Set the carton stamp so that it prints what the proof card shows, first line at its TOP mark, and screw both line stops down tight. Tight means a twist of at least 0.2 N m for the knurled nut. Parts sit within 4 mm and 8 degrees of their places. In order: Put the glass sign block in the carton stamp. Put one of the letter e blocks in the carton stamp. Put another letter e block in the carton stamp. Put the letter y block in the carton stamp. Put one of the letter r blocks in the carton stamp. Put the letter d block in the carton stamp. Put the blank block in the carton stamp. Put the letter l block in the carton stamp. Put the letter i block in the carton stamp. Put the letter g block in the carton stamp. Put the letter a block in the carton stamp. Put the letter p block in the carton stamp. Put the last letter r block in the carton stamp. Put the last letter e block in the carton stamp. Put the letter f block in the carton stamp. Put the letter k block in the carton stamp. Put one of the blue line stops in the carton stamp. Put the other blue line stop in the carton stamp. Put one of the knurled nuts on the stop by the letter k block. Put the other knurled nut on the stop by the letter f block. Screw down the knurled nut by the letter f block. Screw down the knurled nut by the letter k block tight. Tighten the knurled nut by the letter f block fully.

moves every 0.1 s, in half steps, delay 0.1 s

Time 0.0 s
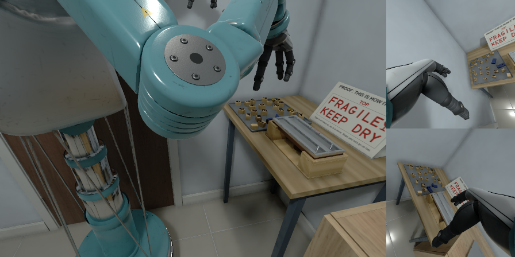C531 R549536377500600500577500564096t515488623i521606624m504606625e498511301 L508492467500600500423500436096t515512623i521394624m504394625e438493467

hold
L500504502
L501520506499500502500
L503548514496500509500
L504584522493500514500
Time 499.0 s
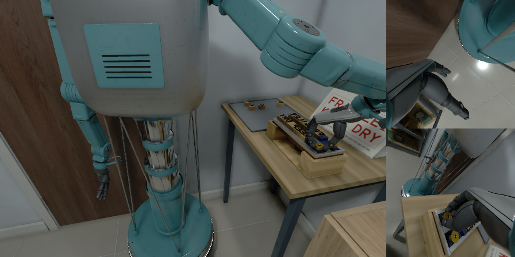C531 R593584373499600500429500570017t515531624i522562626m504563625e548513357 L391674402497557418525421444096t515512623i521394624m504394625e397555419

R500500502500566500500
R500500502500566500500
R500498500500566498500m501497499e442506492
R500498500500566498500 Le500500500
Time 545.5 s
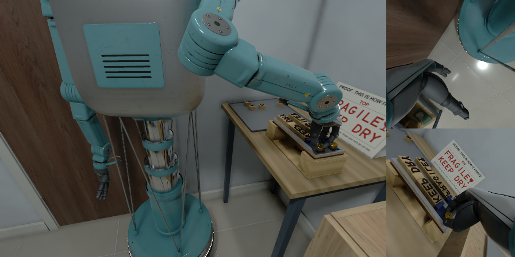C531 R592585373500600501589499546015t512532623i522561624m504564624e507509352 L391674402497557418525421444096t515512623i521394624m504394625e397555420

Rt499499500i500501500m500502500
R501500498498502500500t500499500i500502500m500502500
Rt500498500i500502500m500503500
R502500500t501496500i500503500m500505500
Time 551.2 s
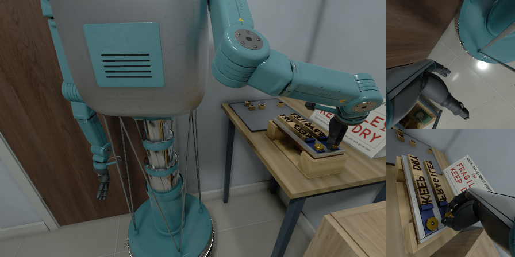C531 R604585376499600500567500574013t517533624i524560624m503563625e523516354 L391674402497557418525421444096t515512623i521394624m504394625e398555421

R507500494500524498500e498470484 Le498500490
R509500494500526498500e498466484
R509500494498528499500
R509500494500530498500
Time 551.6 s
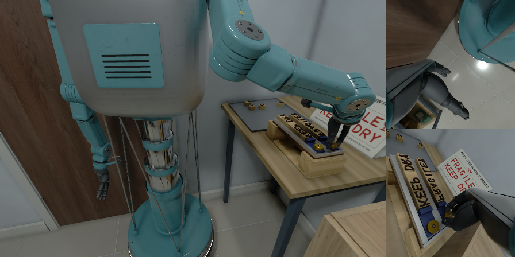C531 R604585376499600501577500563014t516533624i524559624m503563625e522511351 L391674402497557418525421444096t515512623i521394624m504394625e397555420

R508500492500528498500t503532485m501487494
R508500492500526498500
R508502492498518499500
hold
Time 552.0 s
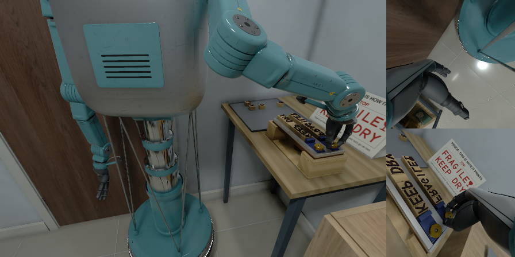C531 R604585376499600501588500547013t513533624i524559624m503563625e519510351 L391674402497557418525421444096t515512623i521394624m504394625e397555420

hold
hold
R508502490500512498500t508532485m502486494e500496498
R508502490500524498500
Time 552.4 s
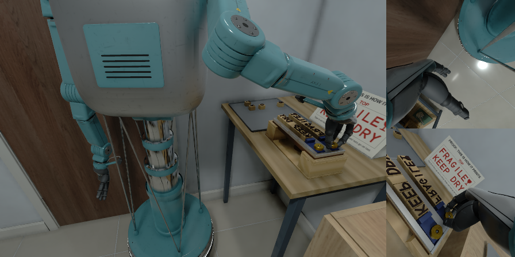C531 R604585376499600500589500545013t512533624i524558624m503563625e519510351 L391674402497557418525421444096t515512623i521394624m504394625e397555420

R508502490498530500500e490504502
R506502490498530500500e493506504
R506502490500520498500
Rt512532485
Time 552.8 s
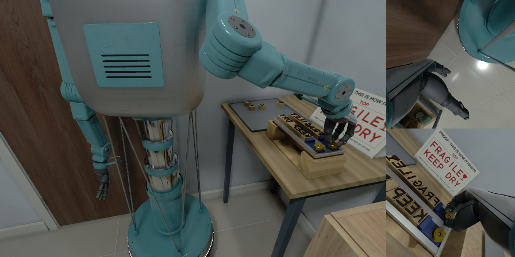C531 R604585376499600501596501528013t510532623i524557624m505564625e517510351 L391674402497557418525421444096t515512623i521394624m504394625e397555420

hold
Rt514533485
R507502488498504500500
R505502486498512500500e500500500
R505502486498518500500t515533484m499484493e498502500
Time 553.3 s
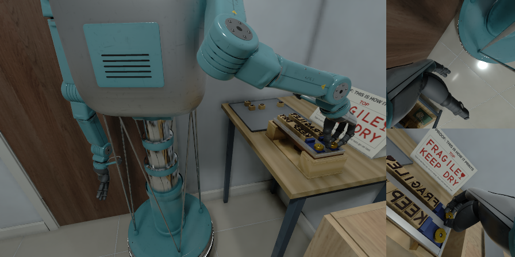C531 R604585376500600501597500525013t510532623i524557624m506565625e516511352 L391674402497557418525421444096t515512623i521394624m504394625e397555421

R505502486498522500500e497504503
R505502486498524500500e497506503 Le500500498
Rt506532485i496484493m501481492
R499500482498508500500t494515493m501488496
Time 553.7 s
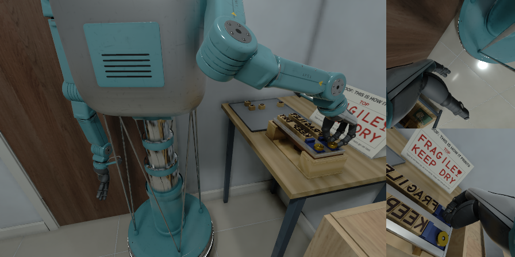C531 R605585377500600501599500513000t526549617i523553622m504561624e516512352 L391674402497557418525421444096t515512623i521394624m504394625e398555421

hold
Rt494515493i499484493m500490497
R494500483t494515492i499483492m500489496
R497500488t494516491e501492496
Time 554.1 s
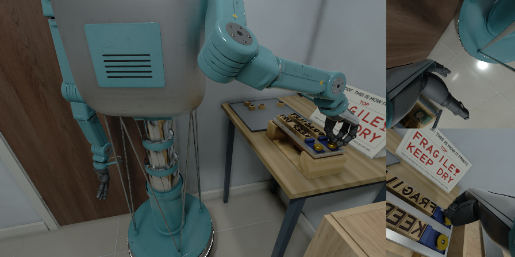C531 R606585377500600501599499510000t525551618i520553623m505558624e516513353 L391674402497557418525421444096t515512623i521394624m504394625e397555420

R499496496t495517491i500482492m500488495
R498490499e504486493
R498480499 Le500500502
R495470495498498500500t495518490i499481491m501488495e494482493
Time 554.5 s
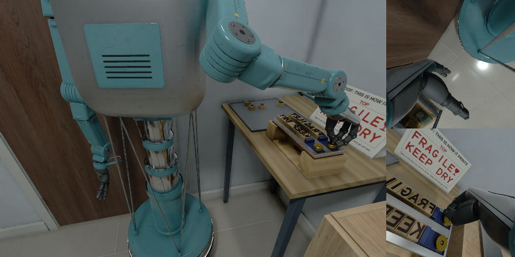C531 R606585377500600501600500509000t525551619i520553624m504556625e517512352 L391674402497557418525421444096t515512623i521394624m504394625e397555419

R493466496500496500500m501491496e487492497
R498478499t496519489i500481491 Le500500500
R502492500i499480490
Rt495520489m500499500
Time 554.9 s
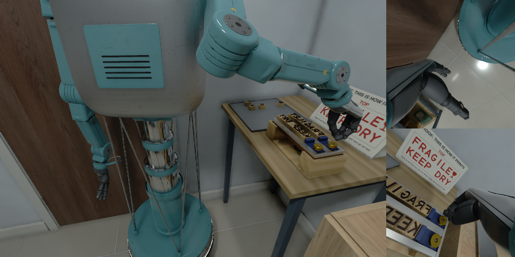C531 R605579376500600500599500511000t525551619i520552624m505544620e516509351 L391675401497557418525421444096t515512623i521394624m504394625e397556419

hold
Rt497519489i498481490
R500492500500496500500t493502500i499496499m499514506e496502501
R500484500500490500500t491469508i501528505m499535509e494500501
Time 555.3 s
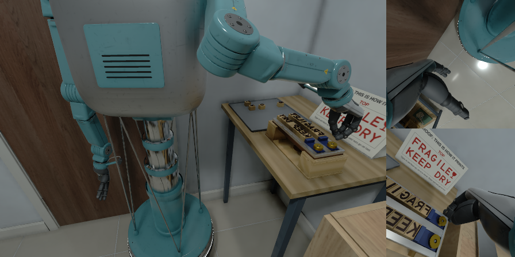C531 R606579376500600500599500511000t526551620i521552624m505544620e516509351 L391674402497557418525421444096t515512623i521394624m504394625e397555420

R499474494500484500500t489442505i502546503m499555506e492498500 Le500500500
R497466488500478500500t492444502i501549498m500545501e489496499
R494462485500476500500t497460496i499531495e489496499 Le499500494
R494458485500476500500t499482496m500514497e490494501
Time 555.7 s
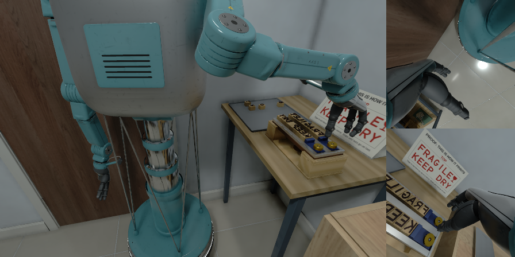C531 R605573375500600500597500522072t516506627i523592628m504592628e514509351 L391674402497557418525421444096t515512623i521394624m504394625e397555419

R496460483500478500500e494496500 Le501498504
R495462481500478500500e496496499
R492462477500476502500e498496499
R490464478500476502500e500494498
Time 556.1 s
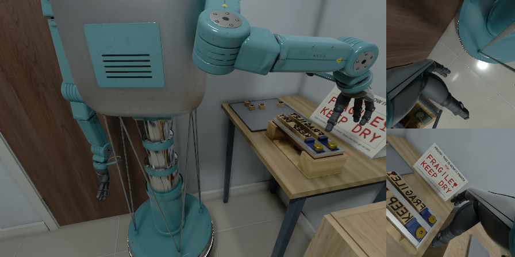C531 R604565372500600500592500538096t515488623i521605624m504606625e512508351 L391674401497557418525421444096t515512623i521394624m504394625e397555420

R493472481500482500500 Le498500492
R494478485500488500500e500498498
R496488493500492500500 Le499500494
R500496498
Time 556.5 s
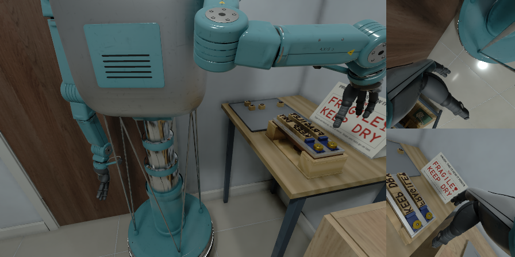C531 R603558368500600500586500551096t515488623i521605624m504606625e512507350 L391674402497557418525421444096t515512623i521394624m504394625e397555419

hold
hold
hold
hold
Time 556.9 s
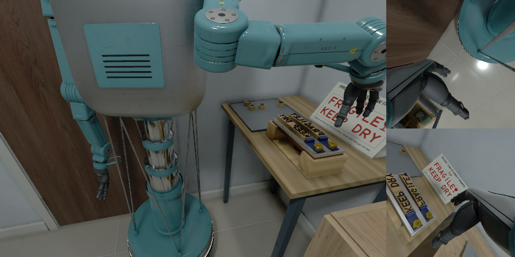C531 R602558367500600500585500552096t515488623i521605624m504606625e512507351 L391674401497557418525421444096t515512623i521394624m504394625e397555420

hold
hold
hold
hold
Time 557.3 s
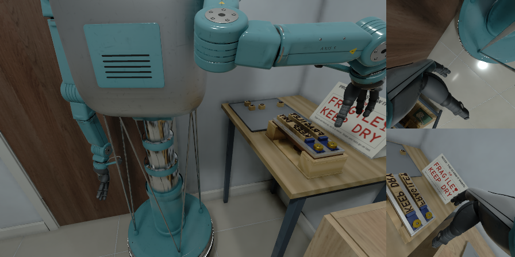C531 R602558367500600500585500552096t515488623i521605624m504606625e512507351 L391674402497557418525421444096t515512623i521394624m504394625e397555420

hold
hold
hold
hold
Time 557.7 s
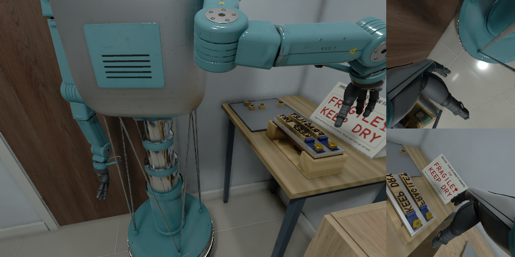C531 R602558367500600500585500552096t515488623i521605624m504606625e512507351 L391674402497557418525421444096t515512623i521394624m504394625e397555420

done
